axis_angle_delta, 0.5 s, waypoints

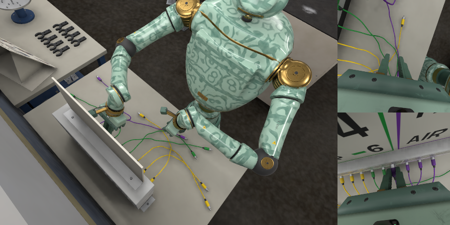R 587 -164 176, 42 0 -91, 2 -100 1, 12. L 372 -18 132, 5 -42 -91, -99 -13 1, 24. Base. Camera 714 209 982, -41 -28 -87, -69 72 9

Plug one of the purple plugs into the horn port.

right position: -0.1 0.1 0.0; gripper: 2.4
left position: 0.0 1.7 0.0
base: 0.0 0.0 0.0
